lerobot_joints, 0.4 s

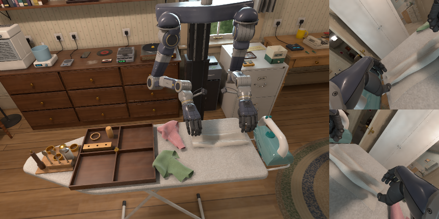R joints 76 18 -99 112 -3 -55 24, 500 -126 935, 34 5 -94, 93 13 34, 36, tips 15 21 124, 21 72 125, 4 72 125, -13 73 121, -27 75 109. L joints -9 1 -5 110 -6 -54 7, 506 106 935, 34 -5 -94, -93 13 -34, 37, tips 15 -21 124, 21 -73 125, 4 -73 125, -13 -73 122, -27 -75 109. Torso joints 644. Base. Camera 1173 -302 1649, -77 3 -64, 8 100 -5
{"right_j1.pos": 76.3, "right_j2.pos": 17.7, "right_j3.pos": -98.8, "right_j4.pos": 111.9, "right_j5.pos": -3.1, "right_j6.pos": -54.7, "right_j7.pos": 24.3, "right_grip.pos": 38, "right_thumb_x.pos": 14.7, "right_thumb_y.pos": 20.8, "right_thumb_z.pos": 124.2, "right_index_x.pos": 21.0, "right_index_y.pos": 72.1, "right_index_z.pos": 125.1, "right_middle_x.pos": 4.2, "right_middle_y.pos": 72.3, "right_middle_z.pos": 125.0, "right_ring_x.pos": -12.6, "right_ring_y.pos": 72.8, "right_ring_z.pos": 121.2, "right_little_x.pos": -27.5, "right_little_y.pos": 74.7, "right_little_z.pos": 109.2, "left_j1.pos": -9.5, "left_j2.pos": 1.1, "left_j3.pos": -4.7, "left_j4.pos": 110.0, "left_j5.pos": -6.1, "left_j6.pos": -54.4, "left_j7.pos": 7.0, "left_grip.pos": 38, "left_thumb_x.pos": 14.9, "left_thumb_y.pos": -21.1, "left_thumb_z.pos": 124.2, "left_index_x.pos": 21.3, "left_index_y.pos": -72.6, "left_index_z.pos": 125.3, "left_middle_x.pos": 4.2, "left_middle_y.pos": -72.7, "left_middle_z.pos": 125.3, "left_ring_x.pos": -12.6, "left_ring_y.pos": -72.9, "left_ring_z.pos": 121.8, "left_little_x.pos": -27.2, "left_little_y.pos": -75.2, "left_little_z.pos": 109.1, "t1.pos": 644.0, "forward.pos": 0.0, "left.pos": 0.0, "turn_left.pos": 0.0}

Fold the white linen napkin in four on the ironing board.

{"right_j1.pos": 64.9, "right_j2.pos": 19.0, "right_j3.pos": -87.9, "right_j4.pos": 111.7, "right_j5.pos": 0.4, "right_j6.pos": -62.4, "right_j7.pos": 23.6, "right_grip.pos": 72, "right_thumb_x.pos": 14.7, "right_thumb_y.pos": 2.3, "right_thumb_z.pos": 124.2, "right_index_x.pos": 21.0, "right_index_y.pos": 91.8, "right_index_z.pos": 125.2, "right_middle_x.pos": 4.2, "right_middle_y.pos": 91.0, "right_middle_z.pos": 125.1, "right_ring_x.pos": -12.6, "right_ring_y.pos": 91.0, "right_ring_z.pos": 121.7, "right_little_x.pos": -27.0, "right_little_y.pos": 91.0, "right_little_z.pos": 108.2, "left_j1.pos": -9.9, "left_j2.pos": 4.5, "left_j3.pos": -5.1, "left_j4.pos": 110.0, "left_j5.pos": -6.1, "left_j6.pos": -62.3, "left_j7.pos": 7.2, "left_grip.pos": 71, "left_thumb_x.pos": 14.9, "left_thumb_y.pos": -2.1, "left_thumb_z.pos": 124.2, "left_index_x.pos": 21.3, "left_index_y.pos": -91.2, "left_index_z.pos": 125.4, "left_middle_x.pos": 4.2, "left_middle_y.pos": -90.9, "left_middle_z.pos": 125.3, "left_ring_x.pos": -12.6, "left_ring_y.pos": -91.1, "left_ring_z.pos": 121.8, "left_little_x.pos": -27.3, "left_little_y.pos": -93.3, "left_little_z.pos": 108.1, "t1.pos": 644.0, "forward.pos": 0.0, "left.pos": 0.0, "turn_left.pos": 0.0}
